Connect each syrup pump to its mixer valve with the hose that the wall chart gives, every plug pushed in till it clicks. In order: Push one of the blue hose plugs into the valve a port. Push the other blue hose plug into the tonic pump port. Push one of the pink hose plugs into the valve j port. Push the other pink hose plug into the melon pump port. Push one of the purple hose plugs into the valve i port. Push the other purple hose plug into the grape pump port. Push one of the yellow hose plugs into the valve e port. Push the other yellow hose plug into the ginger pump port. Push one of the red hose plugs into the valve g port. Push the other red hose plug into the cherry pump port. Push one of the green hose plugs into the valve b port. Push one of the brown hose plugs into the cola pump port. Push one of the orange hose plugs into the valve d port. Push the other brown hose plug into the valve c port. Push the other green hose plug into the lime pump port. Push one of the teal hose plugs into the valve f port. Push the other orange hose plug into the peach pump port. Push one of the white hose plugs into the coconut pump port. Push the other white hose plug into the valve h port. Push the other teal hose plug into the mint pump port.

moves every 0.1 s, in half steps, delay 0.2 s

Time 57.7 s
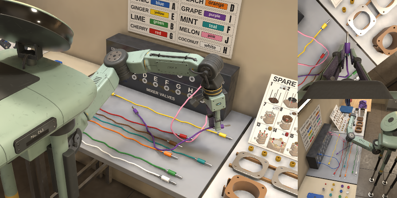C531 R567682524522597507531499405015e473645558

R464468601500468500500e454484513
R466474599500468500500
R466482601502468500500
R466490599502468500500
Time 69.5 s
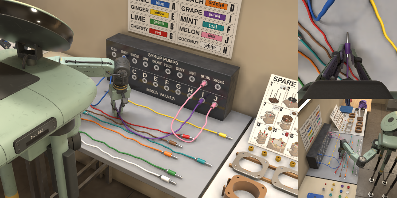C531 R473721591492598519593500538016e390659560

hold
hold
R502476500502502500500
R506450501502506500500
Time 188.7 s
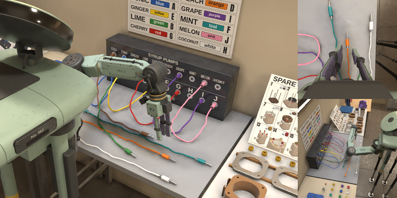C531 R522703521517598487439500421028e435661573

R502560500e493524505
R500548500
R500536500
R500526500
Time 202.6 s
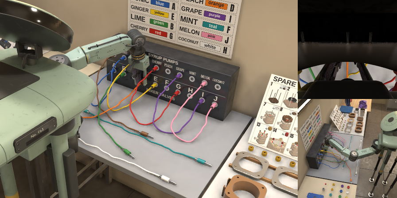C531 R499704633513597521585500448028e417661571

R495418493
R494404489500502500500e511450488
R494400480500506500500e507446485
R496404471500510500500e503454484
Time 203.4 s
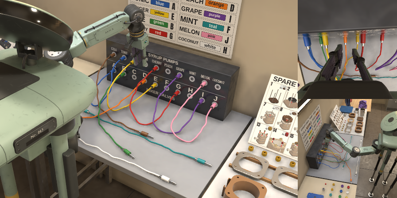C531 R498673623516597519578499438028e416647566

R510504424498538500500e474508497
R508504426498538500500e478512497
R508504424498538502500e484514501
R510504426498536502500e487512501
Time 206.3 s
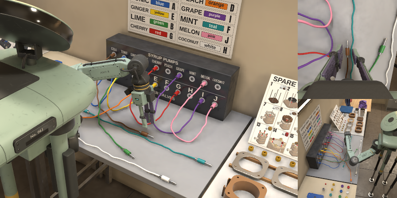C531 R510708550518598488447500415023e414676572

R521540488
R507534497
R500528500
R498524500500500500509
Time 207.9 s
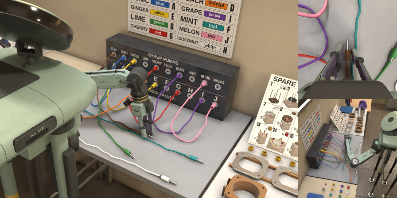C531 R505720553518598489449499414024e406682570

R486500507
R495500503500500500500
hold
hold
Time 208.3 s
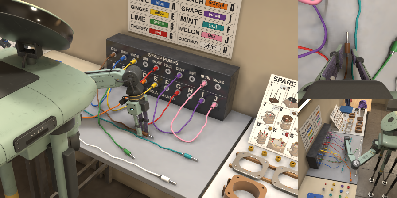C531 R501721555518598488449499414024e403683569

hold
R500502500
R502504500500498500476
hold
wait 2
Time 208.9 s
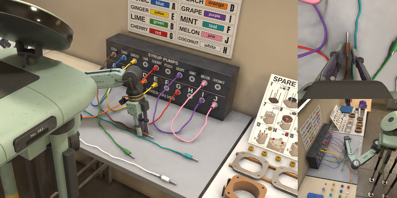C531 R502721555518598489450499413021e403683569

hold
hold
hold
hold
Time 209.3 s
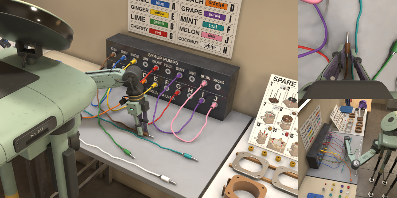C531 R502721555518598489450500413015e403683569

R500474500500498500500
R500446500500492500500e503466503
R500428500500478500500e502448500
R502426500500468500500e502444498
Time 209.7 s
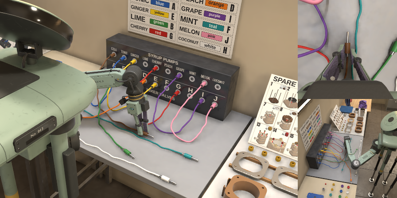C531 R502717555519598489451500413015e403680569

R502422502500464498500
R499422506498464498500
R497432516498464500500
R496438530500464500500e492452490
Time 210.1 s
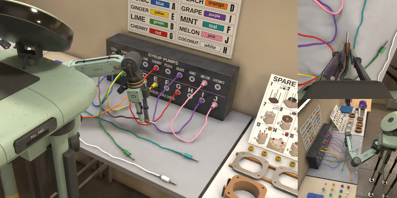C531 R502700556521598494473500404015e403668568

R494448546500464500500e490454488
R492454558500464500500
R490462563500464498500
R490464567500464498500
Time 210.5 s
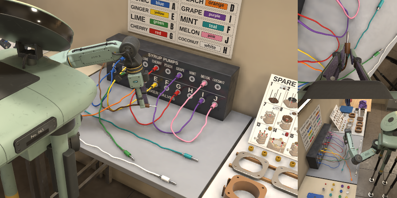C531 R500687564522597500501499400015e402659566

R490464567502464500500
R491466570502464500500
R491470572502462500500e502468490
R489476571502464500500
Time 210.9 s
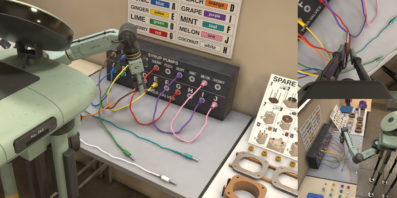C531 R498679579522597506529499404015e402654565

R488480575502464500500
R490486578500462498500
R488490577502462498500
R486496577502464500500e515484499
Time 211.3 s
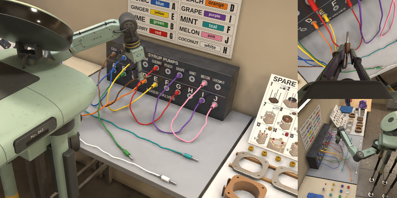C531 R496674595520597512554499416015e404649564

R488500577502464500500e518484500
R487504579504464501500
R489518571509468506500
R489534559513474515500
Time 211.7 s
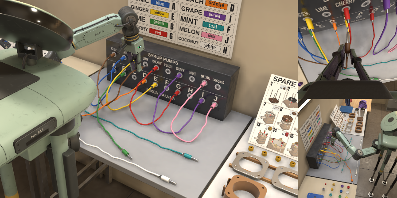C531 R493673612516597517575499434015e409646564

R492548539518484522500
R492556517518494528500e516492501
R490558510520500531500e516488499
R487552514520500531500
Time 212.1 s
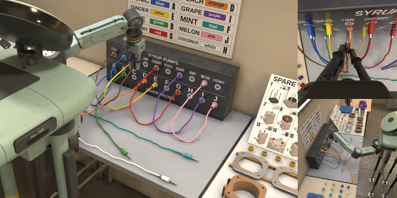C531 R491681623500596529584515448015e414646565

R484550517520500533500
R482548517518500530500
R477554520517500526500
R475558523513502523500
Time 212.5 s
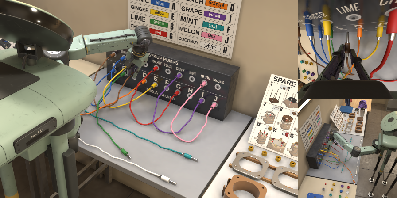C531 R488693626478588542577542452015e418645566

R477548522507500514500e503512505
R484532515e497510503
R492516509e494506501
hold
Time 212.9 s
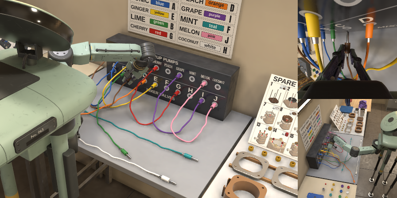C531 R483704631466580549571556457015e419648567

hold
hold
hold
hold
R502498502
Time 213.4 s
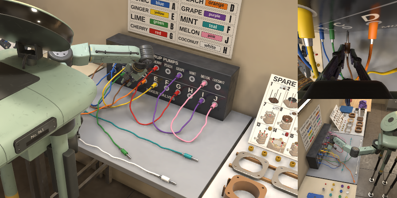C531 R482705632467581549571556456015e419648567

R505498507
R506498509
R506500511
R506500509
R506500509502502500500
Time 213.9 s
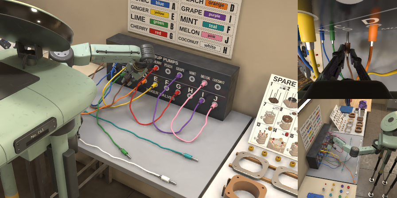C531 R483705633467581549571556457015e421649568

R506498509
R508498510
R510500510
R508500510
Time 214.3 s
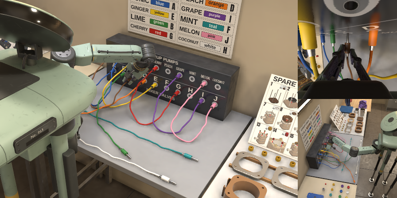C531 R484705635467580549570556457015e422649568

R508500510
R510500512
R510500512
R510500510
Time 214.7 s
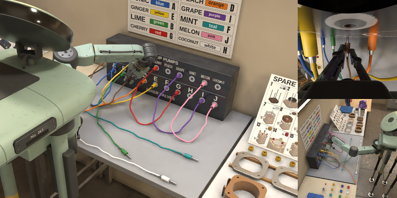C531 R485705637466580549571556457015e425650569

R510500512
R511500515
R513502517
R513502517
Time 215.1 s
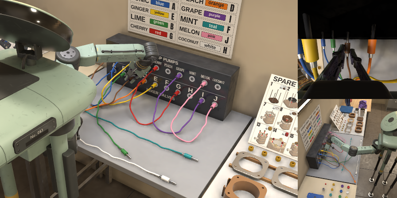C531 R486705639466580548571556457015e427651570

R511500515
hold
hold
R505502505
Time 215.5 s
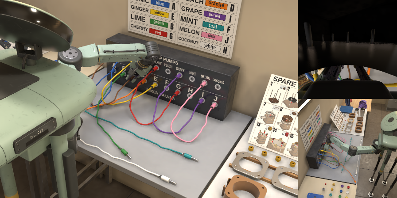C531 R487705640465581548571556457015e428652570

R502502500502502498515e491492496
R500502500500502498513
hold
hold
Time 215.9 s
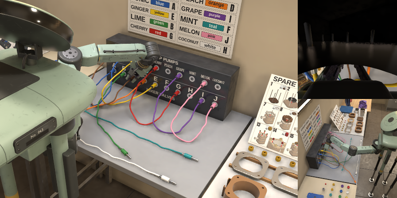C531 R488705640466580549571556457022e428651570

R502496498
R510476490500500498500
R521456480497500493500
R524444474491500484500
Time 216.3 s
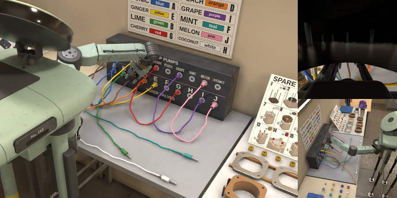C531 R488703639467581549571555456028e428650569

R522442474483500474500e485484493
R519446479480500471500e481486492
R518452483480500469500
R516452483480500469500
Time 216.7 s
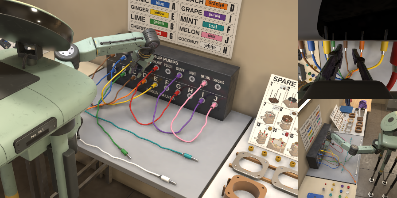C531 R493690634482590540579538451028e425646568

R512448484480500469500
R508442481482504470500
R505444477484510472500e477496495
R499458457488520481500e465496492
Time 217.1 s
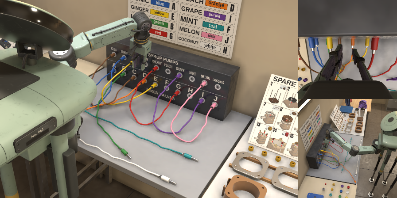C531 R496679630504596526584511447028e421647567

R495478436491530492500e455502490
R492492425497536497500e449506489
R492500423498538500500
R494502423498536502500
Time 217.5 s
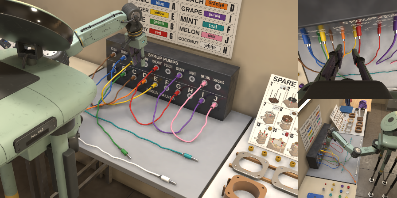C531 R496672617517597518572500430028e412647565

R494504421498538502500
R494506423500538502500e469512493
R494508423498538502500e471512494
R494512425498538502500e476518497
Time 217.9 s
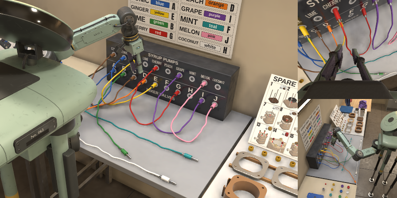C531 R494673600521597512549500413028e404650564

R493518427498536502500e476522497
R493524429498536502500e480526500
R493526429500536502500e482526500
R494532431500538502500e484528501
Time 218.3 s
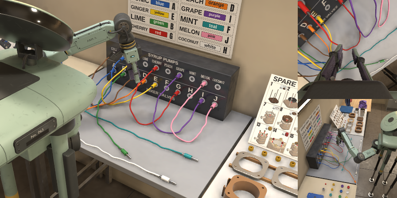C531 R492676584523597506523500403028e398654563

R494534433498538502500
R494534431498536502500
R496534432498536502500
R496534432500538500500
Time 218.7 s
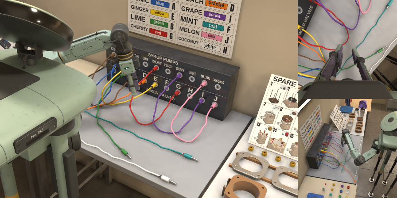C531 R491683569523597499496500400028e395661563

R494534433500538500500e495528503
R494536431500538502500e501524504
R494534431498536502500e503530507
R494534431498536502500e505528507
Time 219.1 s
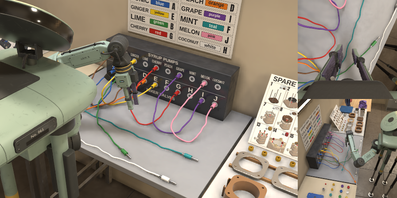C531 R490691554521597494467501405028e394667564

R494534433500536500500
R494534433500536500500
R492534431500536502500
R494534433500536502500
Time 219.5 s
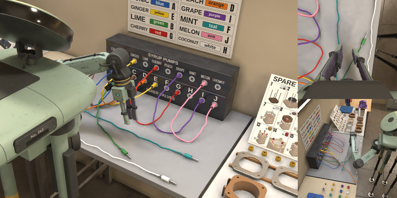C531 R488699538519598488443501418028e396674566

R495532438498534500500
R494526450498528500500e517512506
R495518464500520502500e513504507
R498510481500510500500
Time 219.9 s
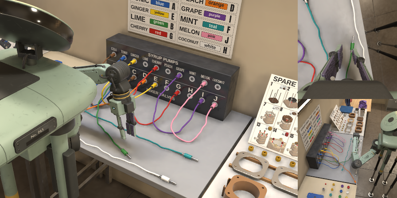C531 R487705525515598484424501435028e400678568

hold
hold
hold
hold
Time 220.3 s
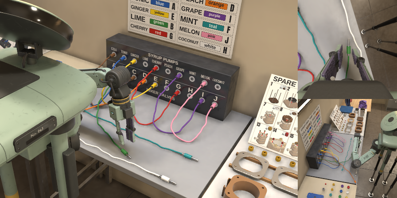C531 R487707523514598483421501438028e401679568

R488516510500502502500
R478534518500504502500
R483542515
R490542508500502500500
R495536503
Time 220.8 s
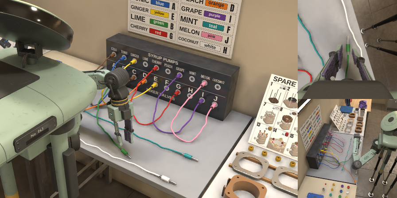C531 R484712525513598483420500440028e397685566

R498530500
R500522500
R500516500
R500508500
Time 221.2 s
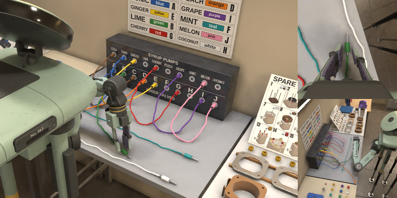C531 R483719526513598482420500440028e395691565

hold
R500502500500500500472
hold
hold
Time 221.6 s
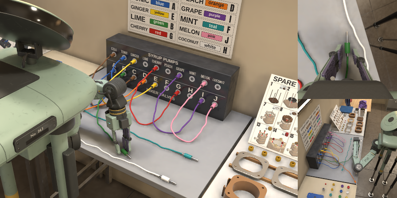C531 R483721526513598483420500440028e395691565

hold
R500500498
hold
hold
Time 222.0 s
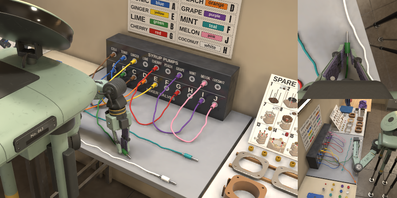C531 R483721526513598483420500440016e395691565

hold
hold
hold
R500474500500496500500e501476504
R502450502500490500500e505458507
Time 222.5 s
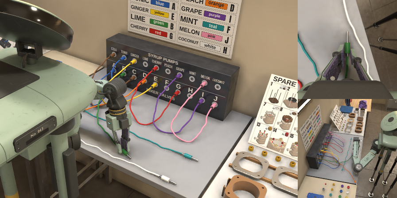C531 R483721526513598483420500440015e395691565

R503440513500478500500e499452504
R503442525498468500500e491454496
R503450542498464500500
R507460555500464500500
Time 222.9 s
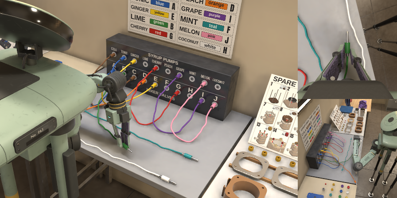C531 R483710527515598484427500431015e394681565

R507466561500464500500
R507464565500464500500
R506464567500464500500
R507466565502464500500e491468494
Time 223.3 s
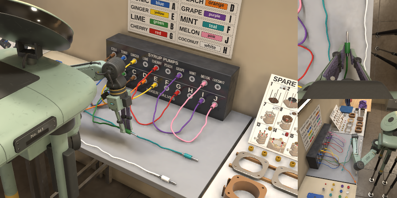C531 R485701539519597488449499414015e391676564

R507466565502464500500e493462492
R507466565502464500500e495462493
R506466567500462498500
R506466567500462498500
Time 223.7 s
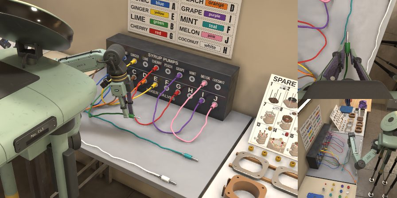C531 R486694554521598493474499403015e390668562

R505468564502464500500
R507468563502464500500
R509466565502464500500e513462499
R509466565502464500500e513458497
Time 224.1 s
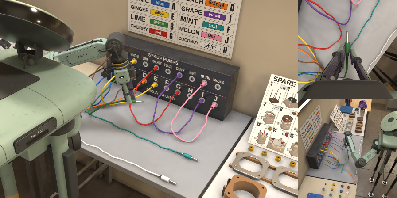C531 R488686568522598500503499400015e392662562

R509466565502464498500
R507468565502464498500
R506472567502462500500
R506476567502464500500
